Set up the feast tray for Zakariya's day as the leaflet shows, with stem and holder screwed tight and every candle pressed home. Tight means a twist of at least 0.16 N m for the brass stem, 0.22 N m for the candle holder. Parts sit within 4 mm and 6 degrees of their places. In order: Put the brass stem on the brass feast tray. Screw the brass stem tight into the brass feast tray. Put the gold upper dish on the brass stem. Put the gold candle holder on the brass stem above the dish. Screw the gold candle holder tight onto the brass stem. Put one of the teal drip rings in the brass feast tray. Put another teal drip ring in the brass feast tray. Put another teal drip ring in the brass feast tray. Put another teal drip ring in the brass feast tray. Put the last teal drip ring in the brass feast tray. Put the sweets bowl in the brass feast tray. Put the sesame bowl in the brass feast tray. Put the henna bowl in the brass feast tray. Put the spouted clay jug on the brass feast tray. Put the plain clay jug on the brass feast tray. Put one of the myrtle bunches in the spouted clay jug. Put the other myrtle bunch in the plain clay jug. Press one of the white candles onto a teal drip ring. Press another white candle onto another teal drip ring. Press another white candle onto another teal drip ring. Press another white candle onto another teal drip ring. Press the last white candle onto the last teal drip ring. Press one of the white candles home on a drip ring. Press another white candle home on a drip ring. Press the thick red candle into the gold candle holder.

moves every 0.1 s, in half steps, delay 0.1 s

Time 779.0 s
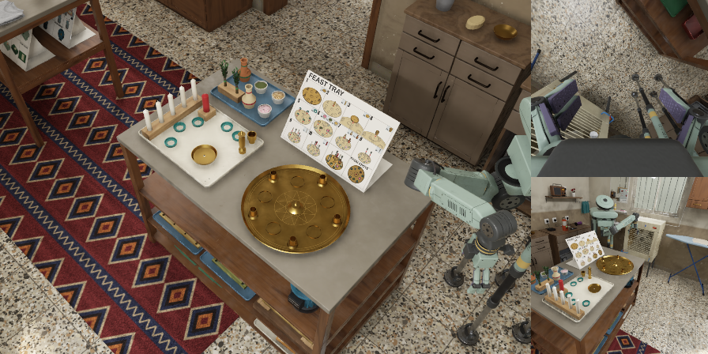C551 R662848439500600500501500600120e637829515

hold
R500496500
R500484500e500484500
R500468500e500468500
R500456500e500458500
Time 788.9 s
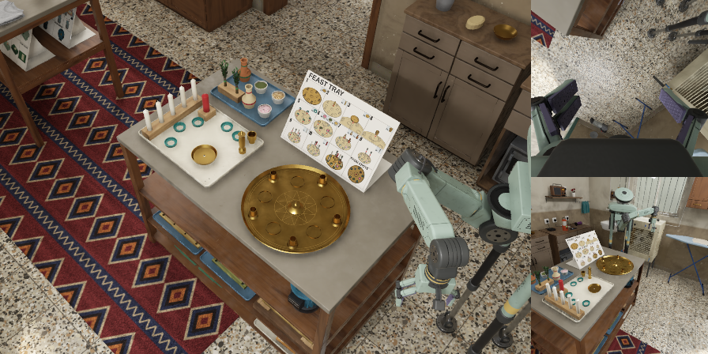C551 R614821402500600500598500481120e613788488

R498500500500604500500e496506500
R500500500500594500500
R500500500500570500500e502496502
R500500500500546500500e492512497
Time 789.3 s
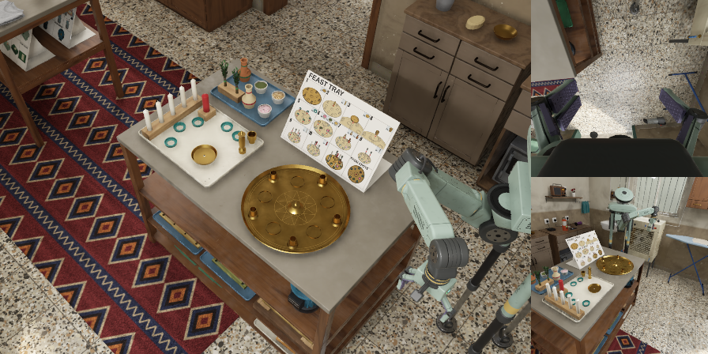C551 R614821402500600501560501420120e614788488

R500502498498524500500
R500500500500510500500
hold
hold
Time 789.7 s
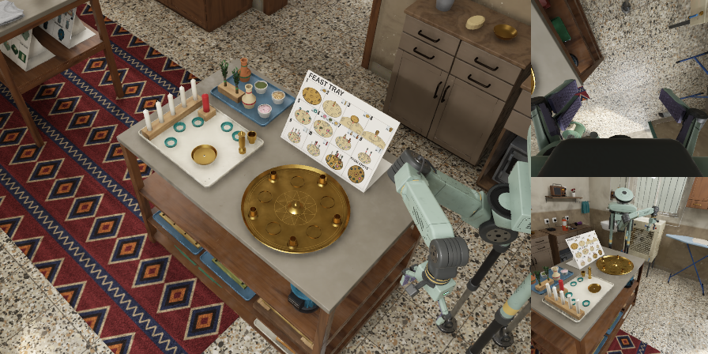C551 R614821402500600500546500411120e613789488

hold
B501501500
B502503500
B504506500
B507510499
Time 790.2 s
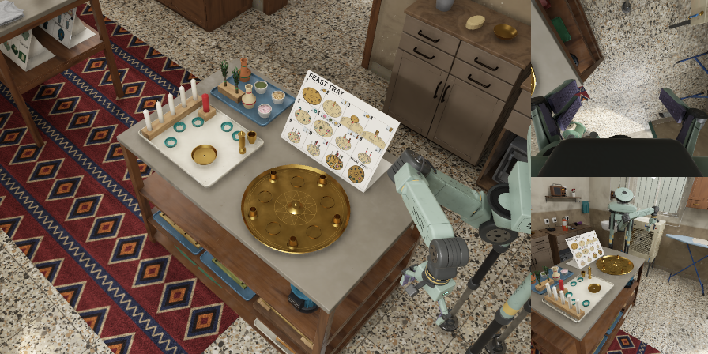C551 R614821402500600500546500411120e613789487

B509514499
B511518499
B514521499
B516523499
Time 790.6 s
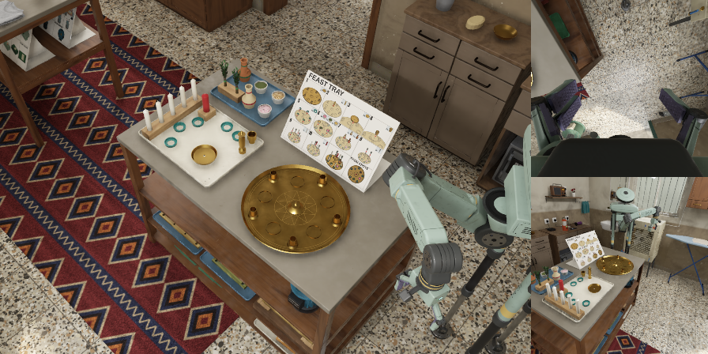C551 R609821398500600500546500411120e608789483

B518526499
B519530499
B521532498
B523534498
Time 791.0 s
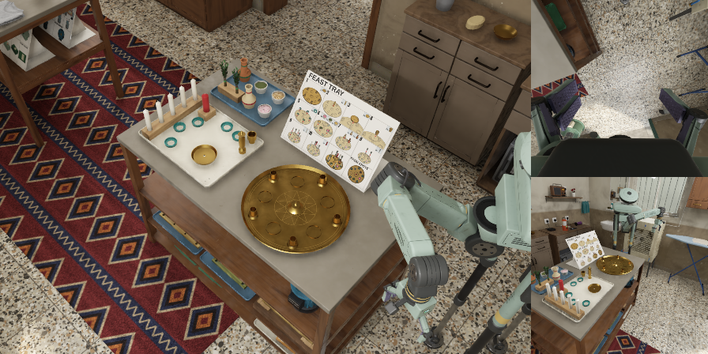C551 R599821389500600500546500411120e598789474

B525536498
B526539498
B526540498
B528543498
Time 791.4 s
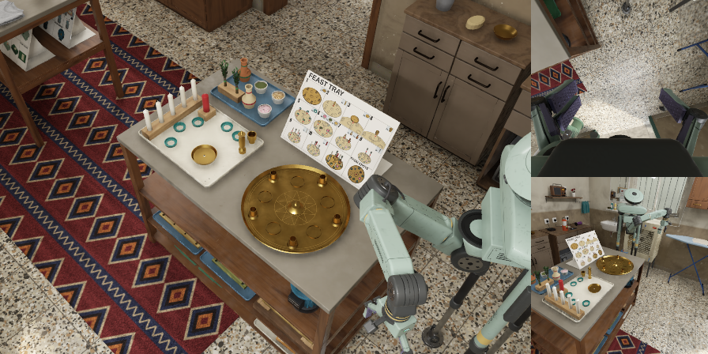C551 R584821377500600500545500411120e584789463

B528543498
B529544498
B530544498
B531545497
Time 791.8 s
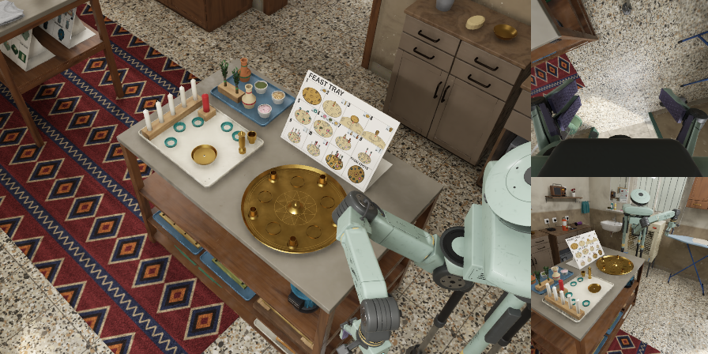C551 R568821363500600500545500410120e568789448

B531546497
B530545498
B529544498
B529543498
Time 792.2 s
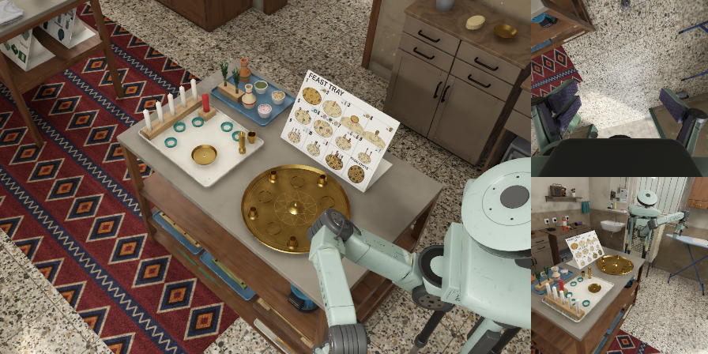C551 R549821348500600500544500410120e550789434

B528543498
B528543498
B527541498
B526539498
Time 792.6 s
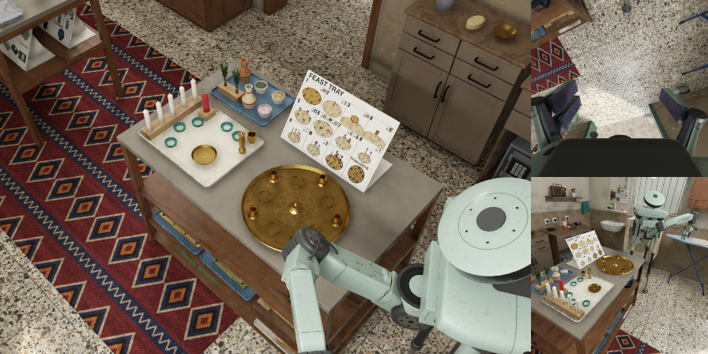C551 R532821334500600500543500410120e534789420

B525537498
B523534498
B522532498
B520529498
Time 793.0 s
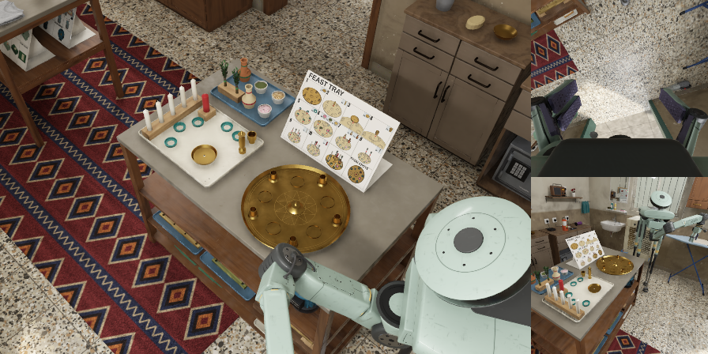C551 R517821322500600500543500410120e519789408

B518527499
B516524499
B514521499
B512518499
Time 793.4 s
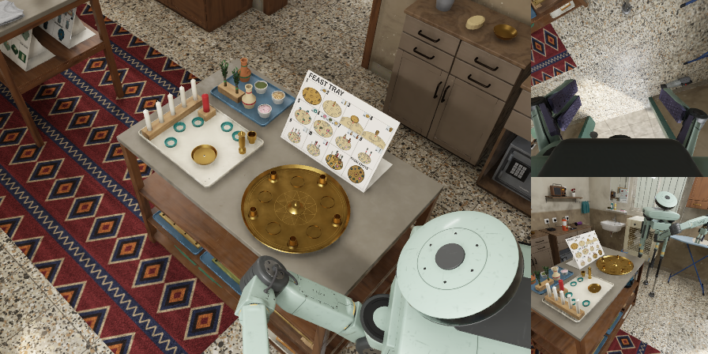C551 R506821314500600500542500409120e508789399

B509515499
B507511499
B505507500
B503504500
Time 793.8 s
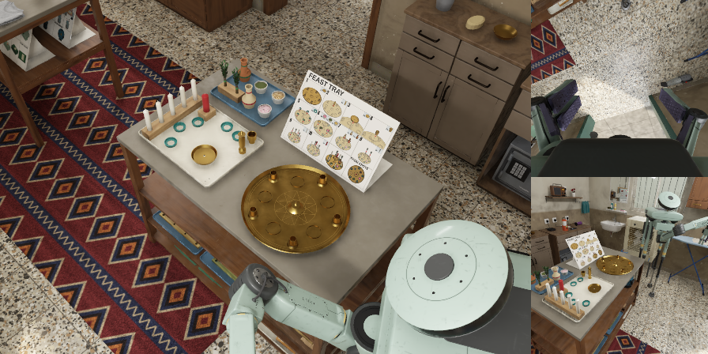C551 R500821309500600500542500409120e503789394

B501502499
B501503495
B503506490
B506510485
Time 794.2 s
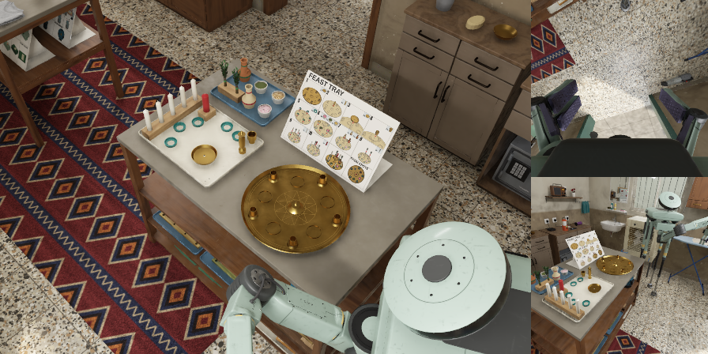C551 R499821309500600500542500409120e502789394

B508513479
B510516474
B512519469
B514522465
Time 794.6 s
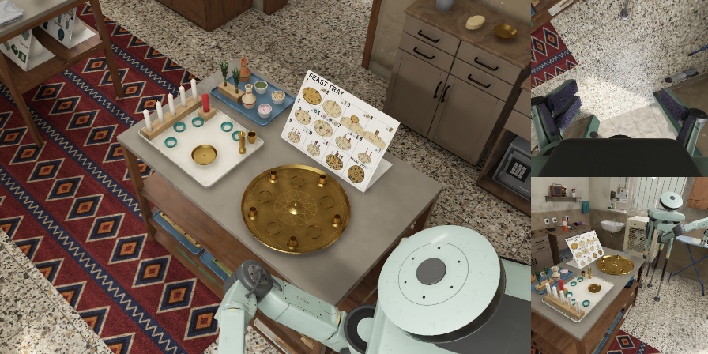C551 R491821313500600500536500407120e499789398

B516525460
B517528456
B518530453
B520533448
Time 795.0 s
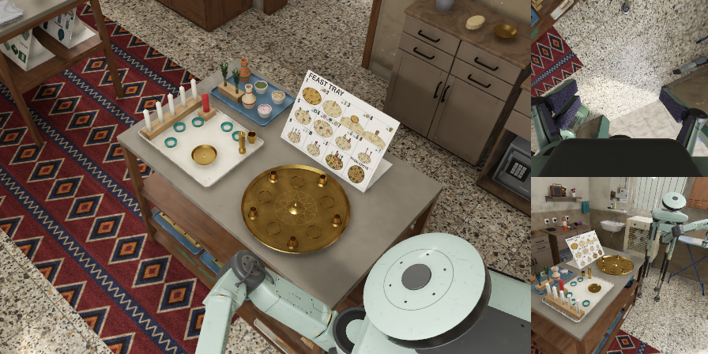C551 R477821321500600500525500403120e495789405

B522534444
B524536441
B525538438
B525539436
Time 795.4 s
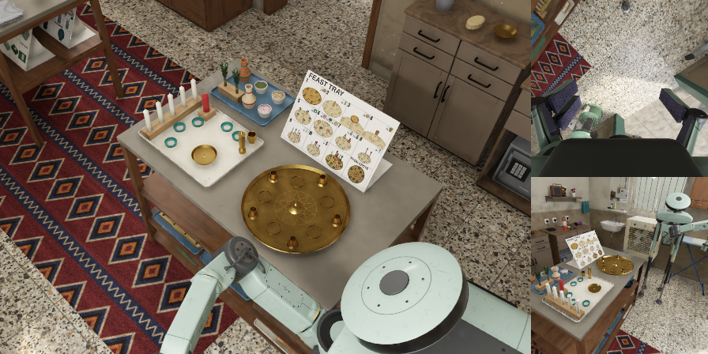C551 R459821337500600500509500400120e490789416

B526541433
B527541432
B529542431
B529543431
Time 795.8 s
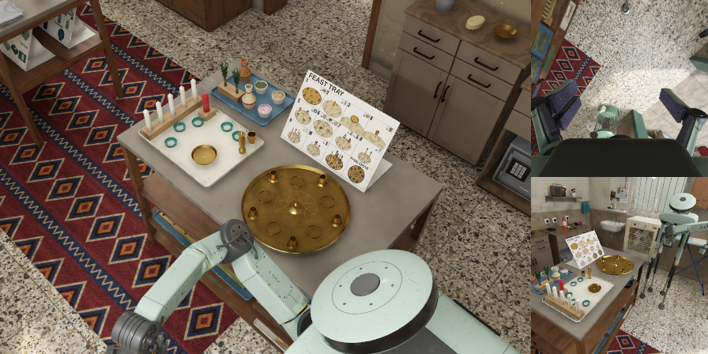C551 R441821358500600500489500401120e487789430

B528544429
B529544426
B529543428
B528543430
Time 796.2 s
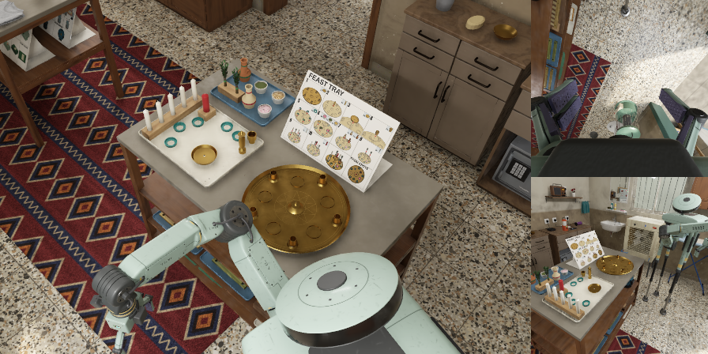C551 R426821385500600500468500405120e487789446

B528544429
B527542432
B527540434
B526539436
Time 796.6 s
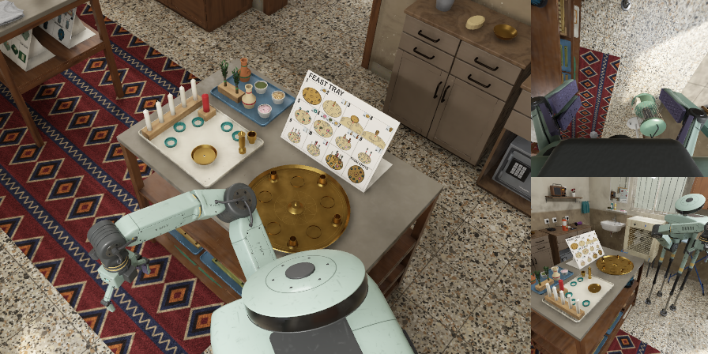C551 R418821414500600500449500414120e490789460

B525539437
B524537440
B522534444
B521533446
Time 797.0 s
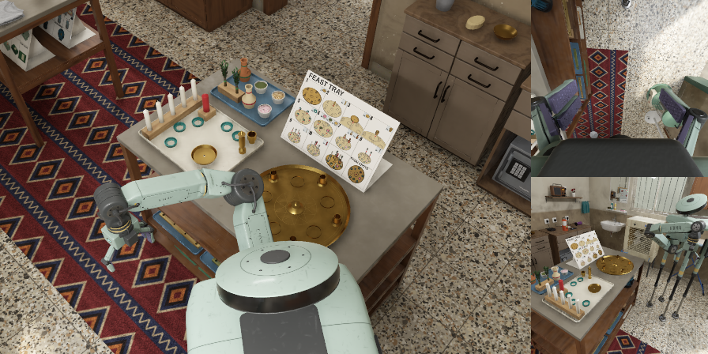C551 R416821441500600500434500425120e496789473

B520531450
B518528455
B516526458
B514524462
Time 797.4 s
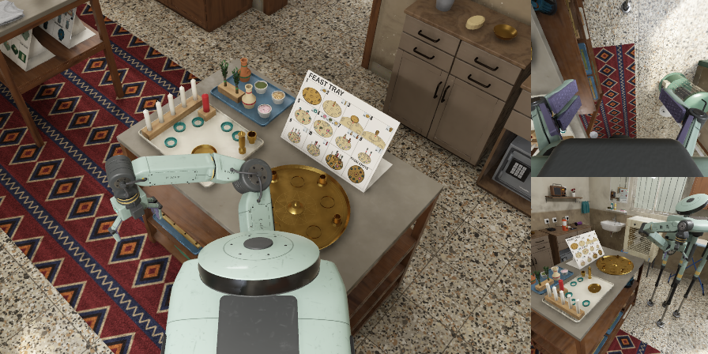C551 R418821463500600500423500436120e502789482

B512521467
B510517473
B509514477
B507511483
